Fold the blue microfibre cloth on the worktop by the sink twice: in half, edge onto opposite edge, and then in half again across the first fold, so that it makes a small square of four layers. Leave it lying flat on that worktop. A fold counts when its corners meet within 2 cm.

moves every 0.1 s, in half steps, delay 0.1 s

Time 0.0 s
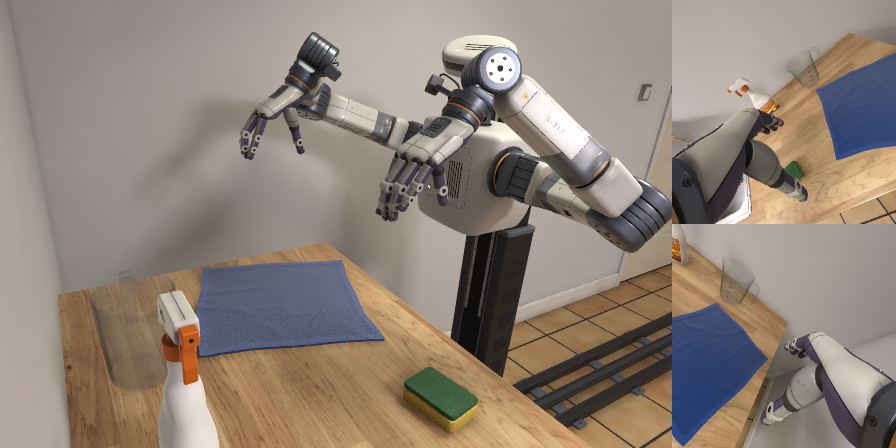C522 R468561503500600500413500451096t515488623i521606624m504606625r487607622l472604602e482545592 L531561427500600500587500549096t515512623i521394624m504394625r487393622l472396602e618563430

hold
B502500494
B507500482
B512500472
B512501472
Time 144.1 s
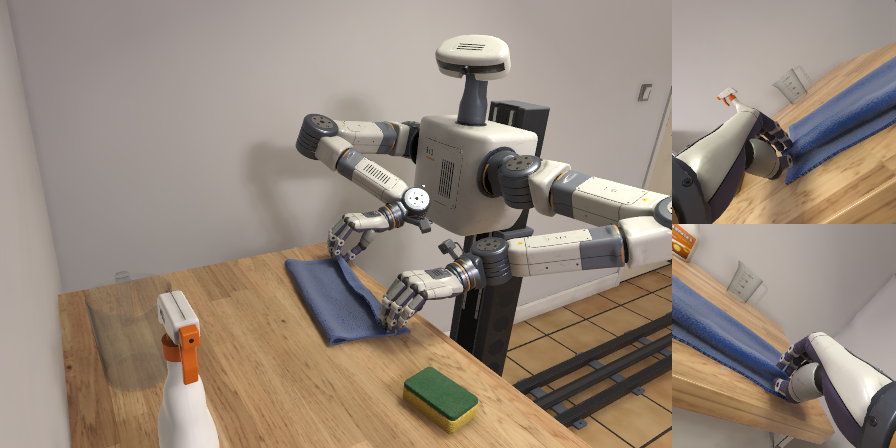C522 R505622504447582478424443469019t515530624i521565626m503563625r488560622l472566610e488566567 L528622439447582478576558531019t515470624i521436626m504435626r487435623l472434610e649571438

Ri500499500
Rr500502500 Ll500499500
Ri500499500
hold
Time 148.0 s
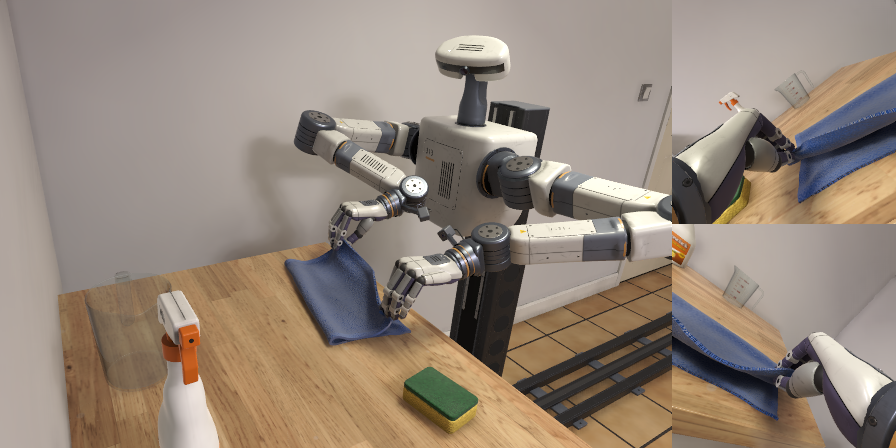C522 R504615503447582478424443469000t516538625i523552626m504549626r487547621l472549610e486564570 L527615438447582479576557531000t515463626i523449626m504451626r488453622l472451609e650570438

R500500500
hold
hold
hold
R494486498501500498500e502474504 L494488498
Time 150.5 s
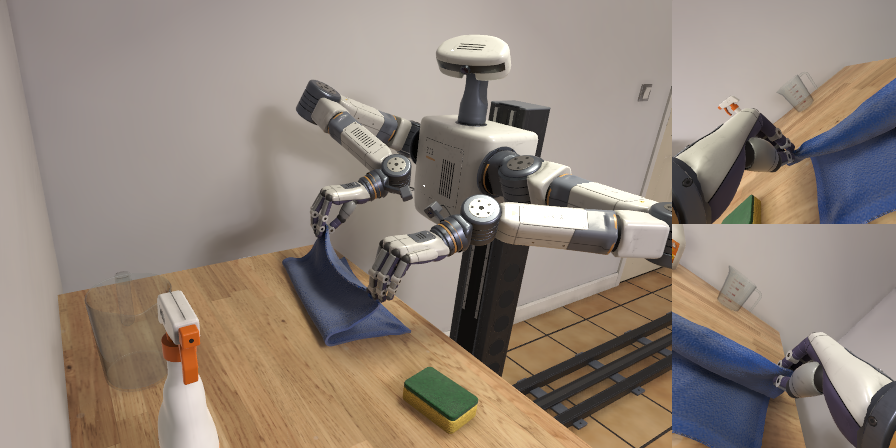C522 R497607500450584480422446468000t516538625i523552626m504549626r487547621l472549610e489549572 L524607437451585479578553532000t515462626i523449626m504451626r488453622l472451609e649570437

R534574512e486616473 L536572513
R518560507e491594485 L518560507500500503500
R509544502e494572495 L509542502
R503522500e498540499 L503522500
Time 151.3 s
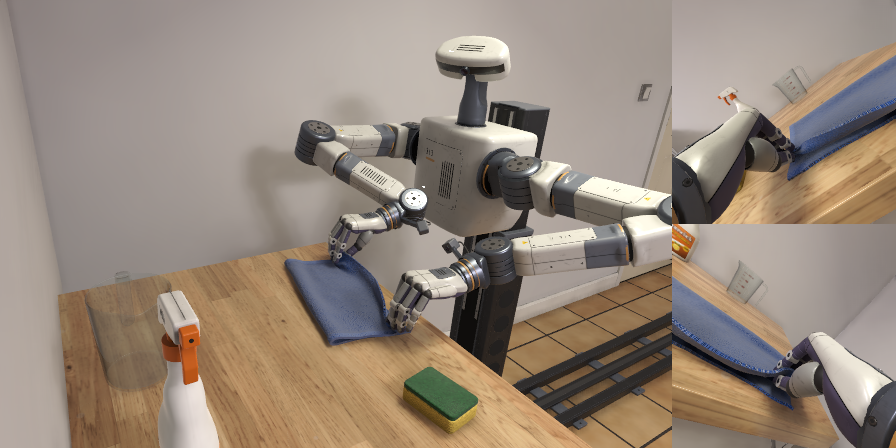C522 R504622502447582478424443469000t516538625i523552626m504549626r487547621l472549610e487570568 L530622439447582479576557531000t515462626i523449626m504451626r488453622l472451609e652571439

hold
Rt501520492i497488495m500495497r500501501l500501500 Lt502477492i497511496m501506497l500499500
Rt500510496i498496498m500502499r500507501l499507501 Lt501488495i498503498m500499498r499493501l499494500
Rt500497499i499510501m500512500r499513501l499513501 Lt500502498i499490501m500487500r500486501l499487501
Rt500490499i500515500m501513500r500515501l499516500 Lt500510499i500486500m500487500r500484500l500485500
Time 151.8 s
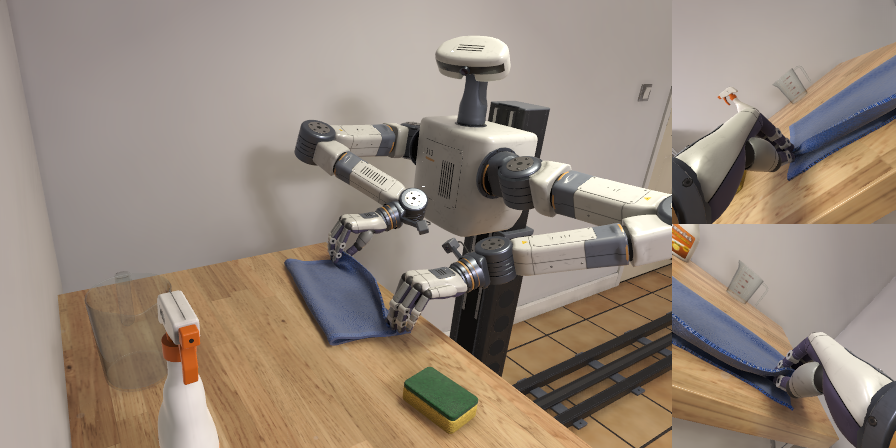C522 R504622502447582479424443469000t515539625i521553626m504550625r487551622l472553610e487570568 L530622439447582479576557531000t515459625i521450625m504449626r487449622l472448609e652571439

Rt500488500i500513499m500515500r501509499l501512499 Lm500487500r501488500l500490500
Rt500491501i500507499m500508500r501507499l500507499 Li500489499r500493499l501493499
Rt500497500i500501499m500503500l501503499 Li500496499l501496500
hold
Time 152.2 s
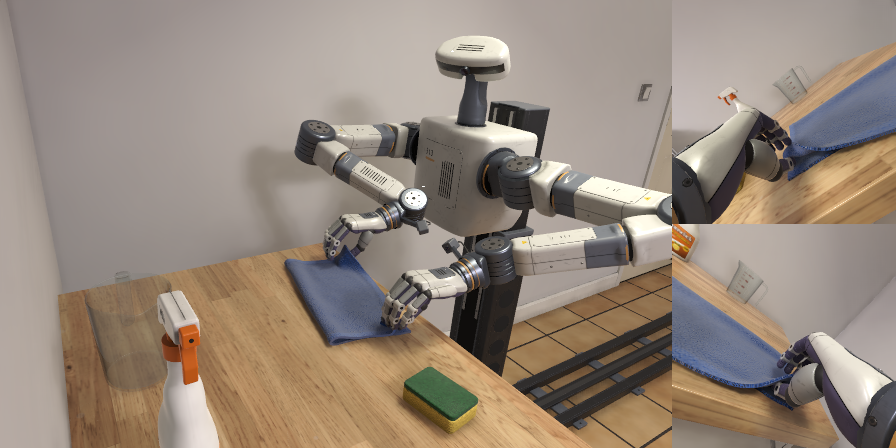C522 R504622502447582479424443469023t515528625i521566625m504566625r488564621l472567609e487570568 L530622439447582479576557531021t515471625i521434626m504435625r488435622l472434609e652571439

hold
hold
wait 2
R500498500502500494500m500501500r500501500l500501500e492512509 L497500497502500491500t500501500i500499500m500499500l500499500e501500498
R498498499507500485500t500498500i500502500m500502500r500502500l500502500e489500517 L493500497505500484500t500502500i500498500m500498500r500498500l500498500
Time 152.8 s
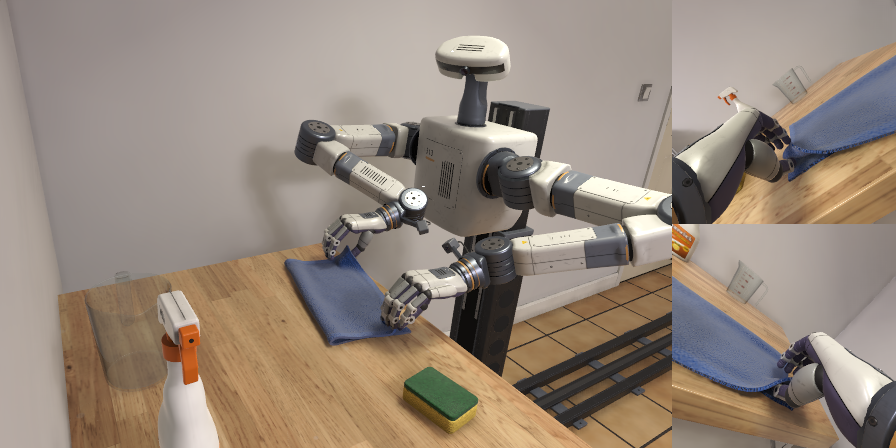C522 R504622502448583479423444469022t515528624i521565625m504565625r488566621l473568609e486571569 L530622439448583479577556531022t515472625i521435625m504435625r487434621l473432609e651571439

R496498499510500475500r500502500e491482521 L490498497509500476500m500498500
R494498498511500470500t500496500i500503500m500503500r500503500l500503500e488462524 L490498497511500470500t500504500i500497500m500497500r500497500l500497500
R496502499512500466500e489464527 L491500498513500467500
R496498499513500464500t500495500i500505500m500505500r500505500l500505500e492462527 L493498497515500466500t500505500i500495500m500495500r500496500l500495500
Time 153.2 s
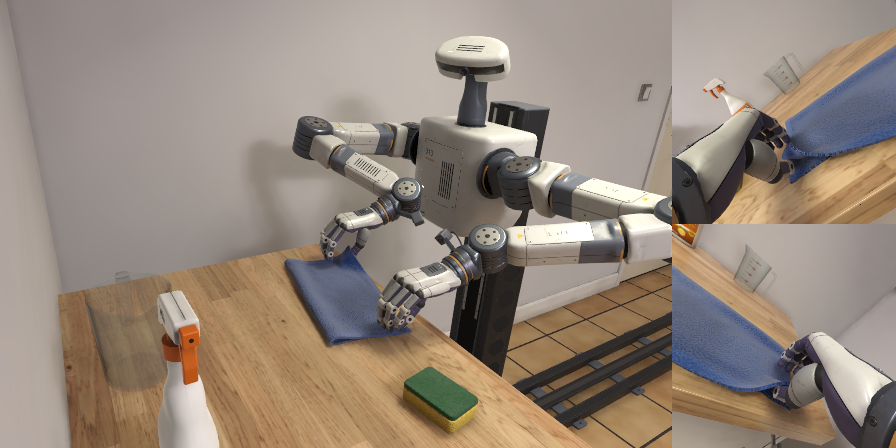C522 R504622502464592485415461465029t515525624i521568625m504568625r488569621l473571609e484566573 L529622438464592485585539535028t515475625i521432625m504432625r487431621l473429609e647571436

R498504499514500463500 L496504499514500463500
R500502500514500463500t500496500i500505500m500505500r500505500l500505500 L499504502514500463500t500504500i500496500m500495500r500496500l500495500
R506502502514500463500 L506504505514500463500t500503500i500497500r500497500
R519502508513500467500t500503500i500497500m500497500r500497500l500497500 L520504511515500466500t500497500i500501500m500501500r500505500l500505500
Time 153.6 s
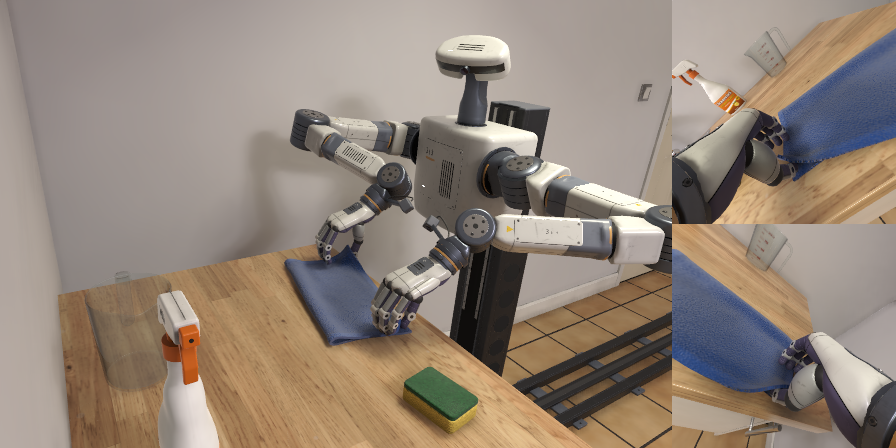C522 R505623502488599495408487463038t515521624i521574625m504574625r487574621l472576609e482564578 L530623439487599495592514538038t515479625i521427626m504426625r487426621l473424610e640575433

R551502520510500475500t500506500i500498500m500497500r500493500l500494500 L551502520510500475500t501491499i500504500m500503500r500507500l500507500
R577496531t500503500i500497500m500497500r500497500l500497500 L577494529506500487500t500497500i500503500m500504500r500502500l500502500
R576472530498498506500t500504500r500496500l500496500e520454472 L577470529498500506500t501494499i500504500r500503500l500503500
R553442520492500519500t501509498i499495499m500497499r500497500l500497500e534406471 L554444523493500518500t500503500i500500499m500501500r500497500l500498500
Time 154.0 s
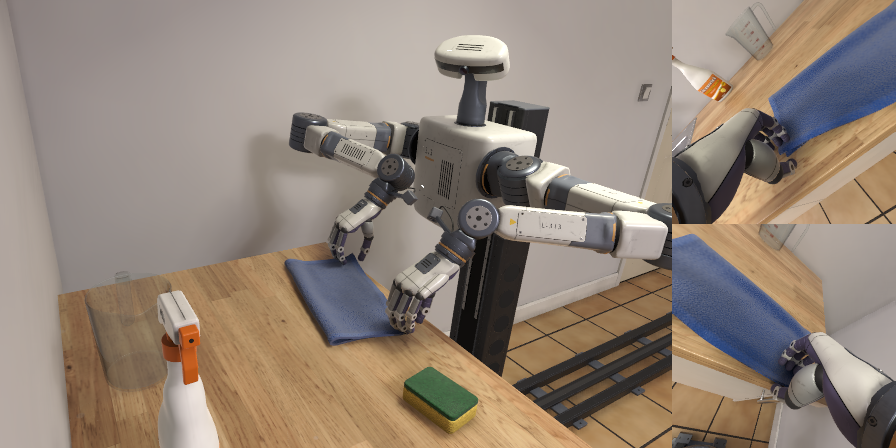C522 R517622507498600499407498462031t515525624i521571625m504571625r487569622l472571609e483563576 L542622444497600499593503538029t515474624i521430626m504430625r487431621l472429610e647571436

R509422502493500518500t500498500i500499500m500499500r500502500l500502500e525406494 L511422506495500516500i500499500
R470420489498500506500m500501500e508440522 L472420490i500499500
R436434477503500493500i500502501e490470541 L444434478502500494500
R427454472506500487500m500501500r500501500l500501500e486488540 L433454475506500487500
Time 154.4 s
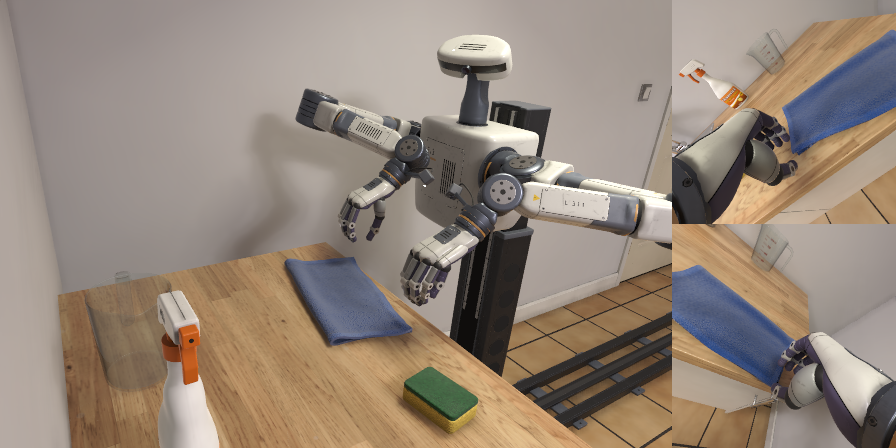C522 R512606505493600497408492462032t515524624i521570625m504571625r487571622l472573609e486549578 L538606442493600497592508538031t515476624i521430625m504430625r487429621l472428610e647571436

R438472476506500487500 L445474479505502484500
R458484482504500488500 L461484484504502488500
R479492491 L481492492503500493500
R493498497501500496500
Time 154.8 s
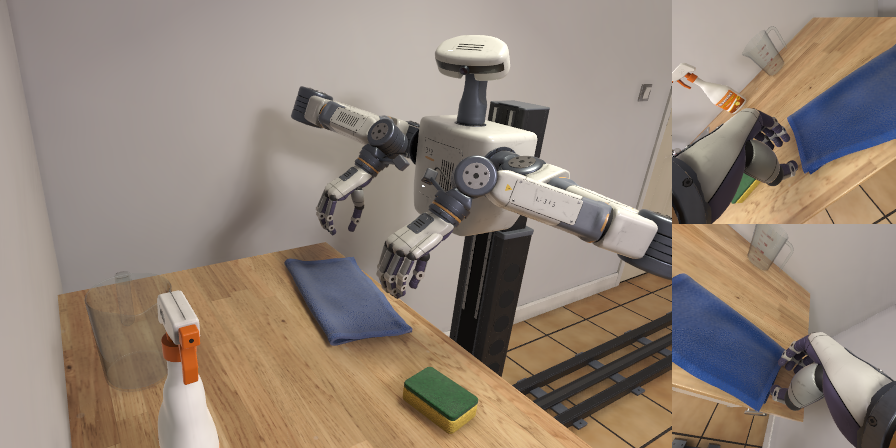C522 R505603502500600500407500462032t515523624i521570626m504571625r487571622l472573609e484549583 L531603439500600501593500538031t515476624i521430625m504430625r487429621l472428610e633576430

hold
hold
hold
R503502503499500502500 L495502506500506500500
R506502502 L487500513500514500500r500501500
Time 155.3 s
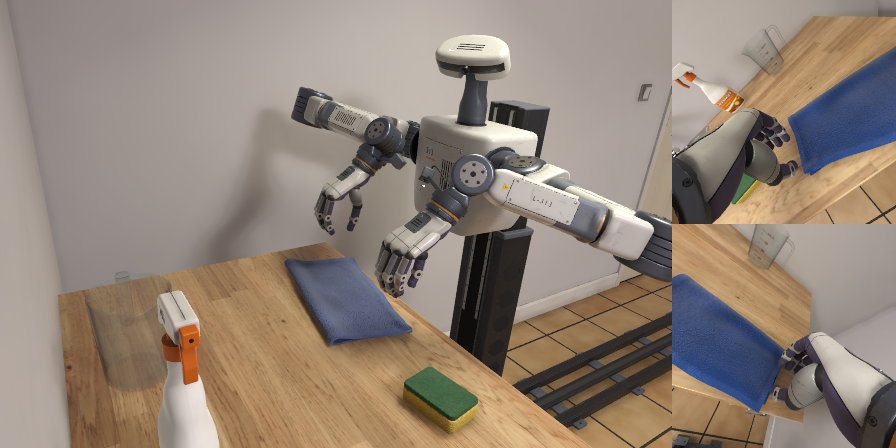C522 R505603502500600500407500462032t515523624i521570626m504571625r487571622l472573609e484550583 L531603440500600501593500538031t515476624i521430625m504430625r487429621l472428610e632576430

R509504505499500504500 L478500524500524500500
R512506504498500506500 L473500530499530502500t500499500l500501500
R513510506498500506500 L470500535499534502500t500495499i500503499m500502499
R513512506498500506500 L467500538500538500500t500500501i500499500m500501500r500501500
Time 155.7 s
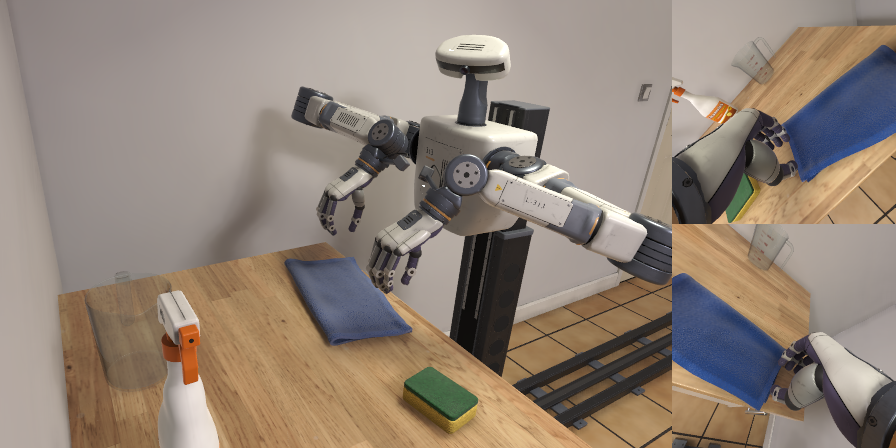C522 R506604503497600499407497462032t515523624i521570626m504571625r487571622l472573609e484549582 L527603444500600500598500522031t515476624i521430625m504430625r487430621l472428610e627578429

R513514506 L466500539500540500500t500496500i500502500m500501500
R513516506499500504500 L466500539500540500500t500502500i500498500m500499500r500501500l500501500
R511516506499500504500 L467500538500538500500t500501500i500501500m500501500
R511516506499500504500 L467500538500538500500t499500500i500499500m501500500r500501500
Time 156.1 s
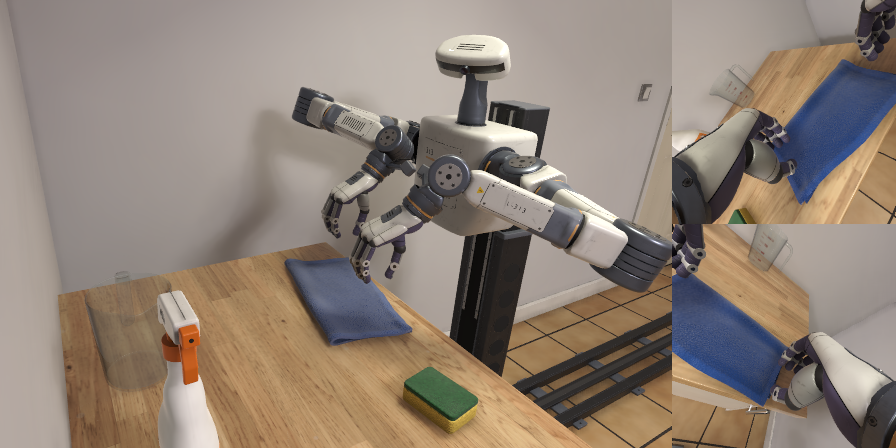C522 R509607504494600498408494462032t515523624i521570626m504571625r487571622l472573609e485550580 L520603452500600500600500495028t515474624i521431625m504431625r487431621l472429610e618581427

R509516505497500503500 L466500539500540500500t500494499i500502500m500501500e453508495
R510518503497500503500 L466500539500540500500t500499500m500501500r500501500l500501500
R509520505499500504500 L466500539500540500500t501496499
R507520503 L466502539500538500500t500502500i500501500m500502500r500501500l500501500
